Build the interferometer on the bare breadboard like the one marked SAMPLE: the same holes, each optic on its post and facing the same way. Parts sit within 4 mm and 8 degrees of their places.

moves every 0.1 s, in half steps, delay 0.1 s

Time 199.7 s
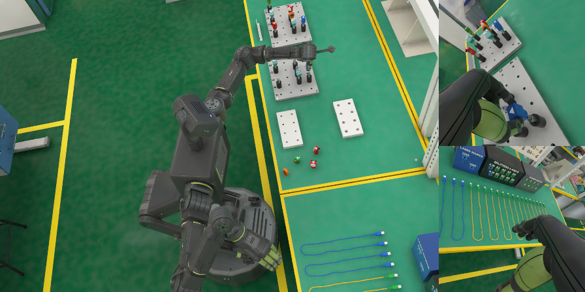C556 R472853376500600500588500452096t515488623i521606624m504606625r487607622l472604602e408857353 L534904617500600500507500400010t515471624i515437625m506455563r490457556l478458550e463871611

hold
L504508498500492500500
Re500502500 L505518496500484500500e512498494
L502522497
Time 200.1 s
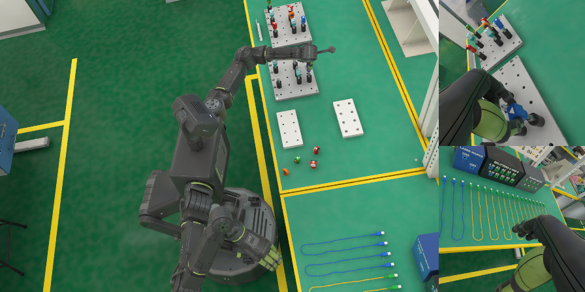C556 R472853376500600500588500452096t515488623i521606624m504606625r487607622l472604602e408857353 L534906617500600500513500401010t515471624i515437625m506455563r490457556l478458550e465871610

L501516498
L498508499
hold
hold
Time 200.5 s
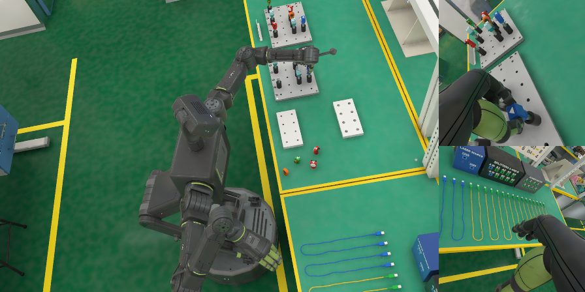C556 R472853376500600500588500452096t515488623i521606624m504606625r487607622l472604602e408857353 L534908617500600500514500401010t515471624i515437625m506455563r490457556l478458550e464871610

hold
L500504500500498500500
L500508500
L498506499500498500500
L498500499
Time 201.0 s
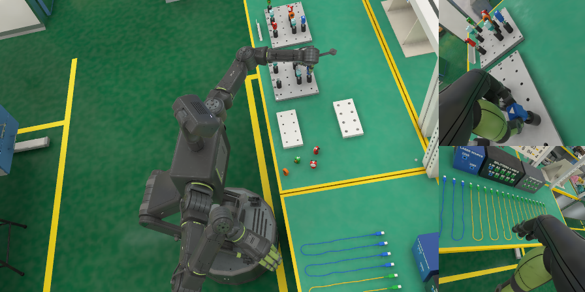C556 R472853376500600500588500452096t515488623i521606624m504606625r487607622l472604602e408857353 L534909617500600500515500401010t514471624i515437625m506455563r490457556l478458550e465871610

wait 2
Lt501494498i501507498
Lt500501500i500501500
Lt500502500i500498500
Lt500504500i500495500
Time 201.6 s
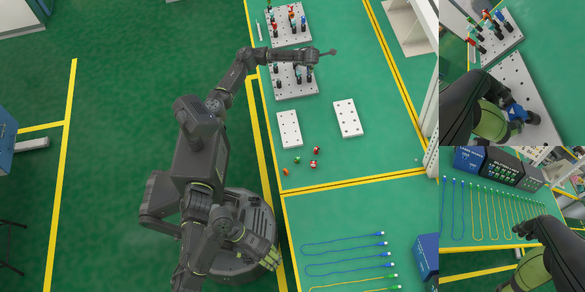C556 R472853376500600500588500452096t515488623i521606624m504606625r487607622l472604602e408857353 L534909617500600500516500401012t514473624i515436625m506455563r490457556l478458550e465871610

L500500500t500507500i500492500m500500502r500501502l500501501
Li500492500m500501505r500503503l501502505
Li500495500m500500506r500502506l500501504
Lt501501500m500500506r500501504l501502504
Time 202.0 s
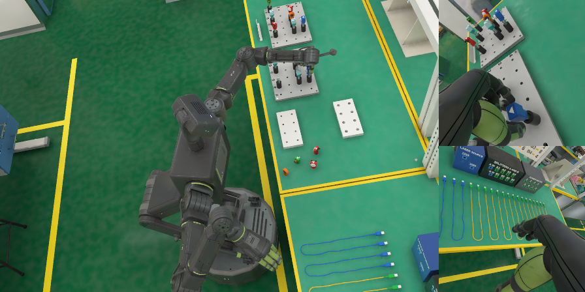C556 R472853376500600500588500452096t515488623i521606624m504606625r487607622l472604602e408857353 L534910617500600500516500401023t514479624i515427625m506456568r490460559l478460554e465871610

L498488499m500500506r500500503l500501504
Re500498500 L500468497r500500502l501501504e501484498
Re500498500 L500454480500504500500m500500502r500500502e502464497
L499450450500512500500m500500501r500500502e501450496
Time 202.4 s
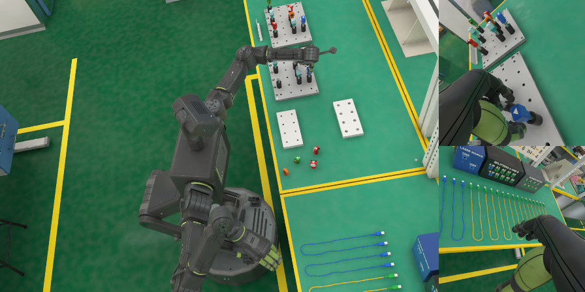C556 R472853376500600500588500452096t515488623i521606624m504606625r487607622l472604602e408857353 L534905616500600500516500401023t515479624i515427625m506456573r490460563l479461558e465870610

L499460427501518498500r500500502l500500501e506450492
L496484410500520500500r500500502e510466490
L494506399499522502500e515488489
L494516396499524502500e523494485
